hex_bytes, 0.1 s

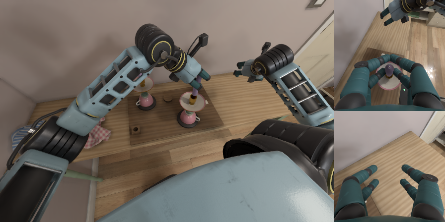R 370 370 466, 28 71 65, 92 0 -39, 50, tips 18 -33 131, 19 33 131, -19 33 131, -19 -33 131. L 117 287 333, 65 68 33, 45 0 -89, 0, tips 19 6 128, 19 -5 127, -19 -14 131, -19 14 131. Camera 568, 0 83 56, 100 0 0

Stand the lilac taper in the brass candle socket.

8008008008008008008D28008008008008008008008008008008008007CD7FE82E800800800FFF800800800800800800800800800800800800
